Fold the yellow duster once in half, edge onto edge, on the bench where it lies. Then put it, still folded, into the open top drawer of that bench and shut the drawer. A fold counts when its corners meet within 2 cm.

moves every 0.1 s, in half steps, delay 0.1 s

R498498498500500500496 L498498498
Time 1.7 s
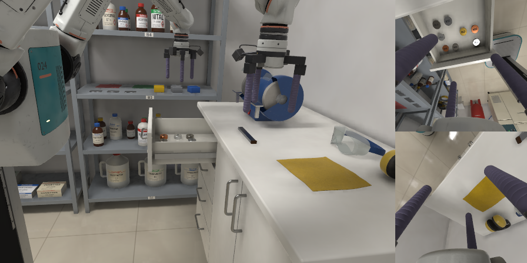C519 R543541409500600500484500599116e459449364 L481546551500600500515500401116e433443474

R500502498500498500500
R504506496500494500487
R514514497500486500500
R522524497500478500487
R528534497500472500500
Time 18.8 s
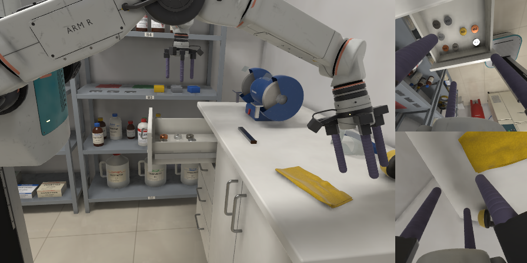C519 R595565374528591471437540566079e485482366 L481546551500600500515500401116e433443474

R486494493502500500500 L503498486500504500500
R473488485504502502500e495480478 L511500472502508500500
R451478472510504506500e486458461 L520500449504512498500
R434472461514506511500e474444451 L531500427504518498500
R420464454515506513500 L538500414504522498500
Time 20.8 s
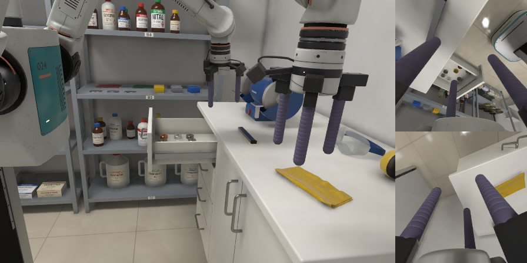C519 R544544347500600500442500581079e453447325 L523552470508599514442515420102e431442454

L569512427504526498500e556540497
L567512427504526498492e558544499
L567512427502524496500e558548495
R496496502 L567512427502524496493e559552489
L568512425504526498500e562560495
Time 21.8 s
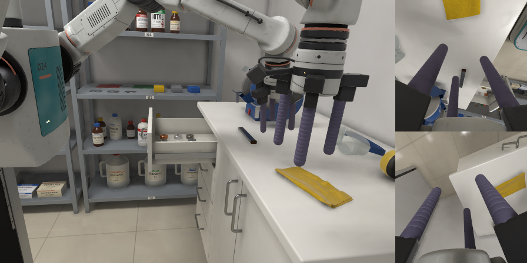C519 R545544347500600500442500581079e453447325 L563561426516597516412522458074e464475450

L530544459e537582484
L524550463e531582481
L522548467
L517542473
L511528480
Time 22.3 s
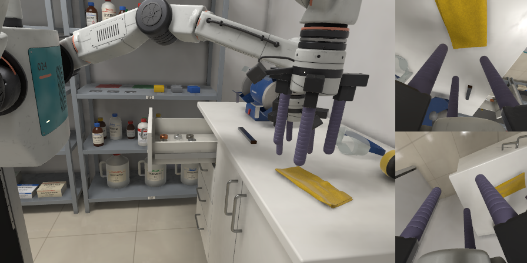C519 R545544347500600500442500581079e453447325 L570572416517597517411522461074e471492446

L505516488
L500506496
hold
hold
hold
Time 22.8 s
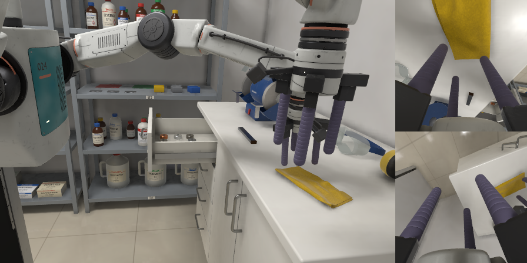C519 R544544347500600500442500581079e453447325 L573577413517597517411523461074e472499442

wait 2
R496498504 L492496504
L492496506
R498496504
hold
R498498502
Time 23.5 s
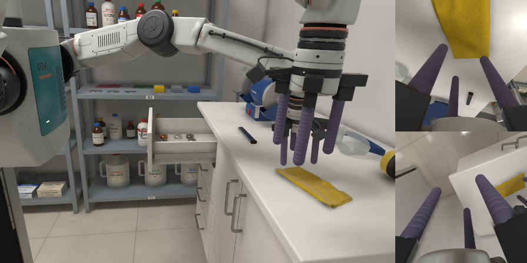C519 R544544347500600500442500581079e453447325 L572577413518597517411523461074e472498443

hold
L496500502
L496504500500500498500
L496506500
L496506502500498498500e508520504
L498508502
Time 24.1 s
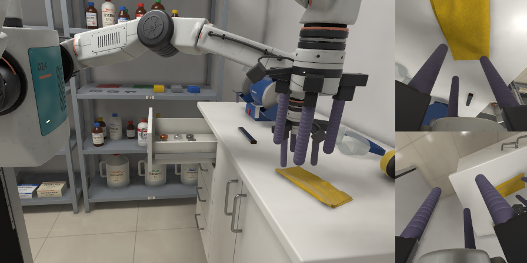C519 R544544347500600500442500581079e453447325 L572578412518597517411524461074e472499443

L498508504
L498508502
L498508500500498498500
L496508500
L496508502
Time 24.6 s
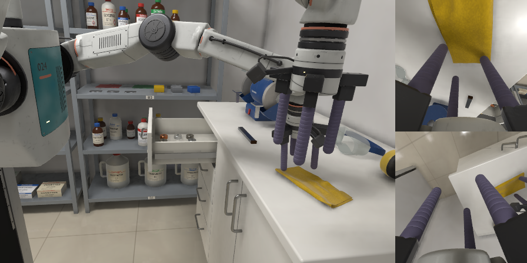C519 R544544347500600500442500581079e453447325 L573581412519597517412525459074e473501443

L496508504
L496508504
L496508502
L496508502
L496498502
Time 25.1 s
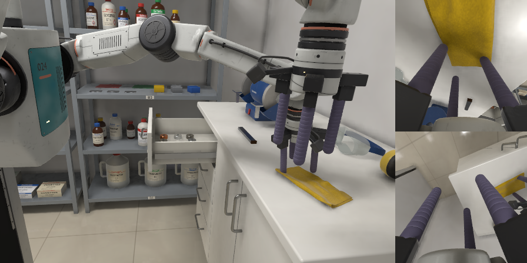C519 R544544347500600500442500581079e453447325 L573583412519597517412525459074e473501443

hold
hold
hold
hold
hold
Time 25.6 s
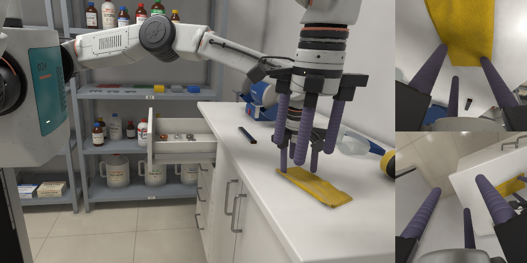C519 R545544347500600500442500581079e453447325 L573583412519597517412525459074e473501443

L492498506500500502500
L486500509496498504500
L479502515492496506500
L475502519490494510500
L473504519485492511500
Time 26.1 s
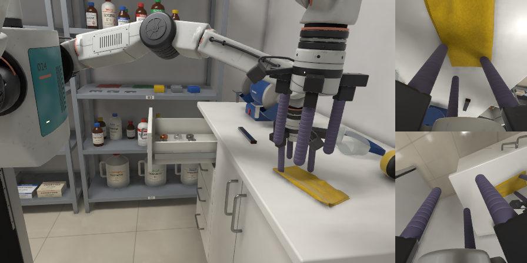C519 R545544347500600500442500581079e453447325 L571584414516598514412521457074e473499446

L473504519483492513500
L473504519483492513500
L473504519483492513500
L479502513485492511500
L484502509492494510500
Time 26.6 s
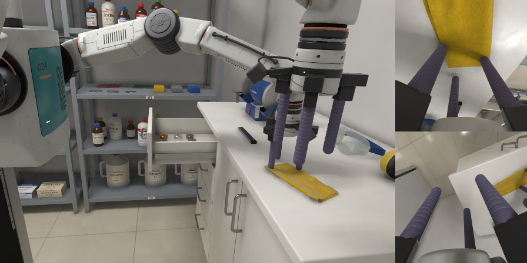C519 R544544347500600500442500581079e453447325 L564585419503600499415502448074e474496458

L490500506496498504500
hold
hold
hold
L498492502
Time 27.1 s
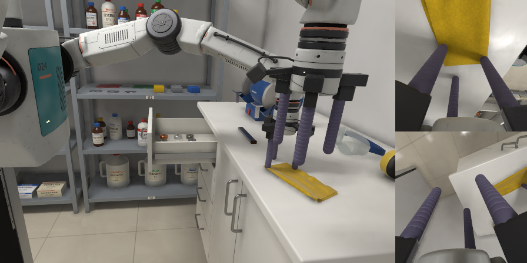C519 R544544347500600500442500581079e453447325 L563586420500600496416498446074e474496459

L500484500500502500500
L508484496500508500500
L512494493500512500500
L510506492498510500500
L504510496498506500500
